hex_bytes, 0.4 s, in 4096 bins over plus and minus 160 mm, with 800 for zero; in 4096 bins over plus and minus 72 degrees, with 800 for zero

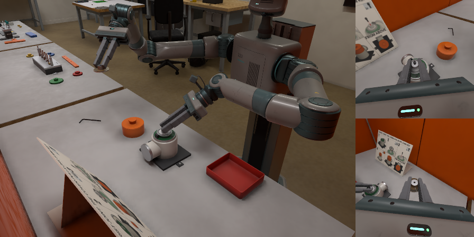R -289 337 936, -25 56 -79, -95 0 30, 22. L -49 540 816, -80 59 -16, -19 0 98, 22. Base. Camera 665, 0 52 85, 100 0 0

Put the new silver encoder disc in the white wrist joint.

800800800800800800FFF800800800800800800B0F800800800
